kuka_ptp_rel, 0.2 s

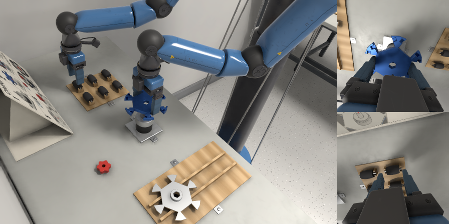R joints 18 26 63 0 -89 -18, 566 -369 67, 0 0 -100, 0 -100 0, 51. L joints -35 20 85 0 -105 35, 472 -56 138, 0 0 -100, 0 -100 0, 88. Torso joints 829. Base. Camera 908 463 796, -51 -48 -71, -76 64 11

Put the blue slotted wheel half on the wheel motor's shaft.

R: PTP_REL {A1 -0.04, A2 -0.06, A3 0.14, A4 -0.02, A5 -0.06, A6 0.04}
L: PTP_REL {A1 -0.18, A2 -0.56, A3 -0.52, A4 -0.30, A5 1.46, A6 0.11}
L: GRIP(78.0)
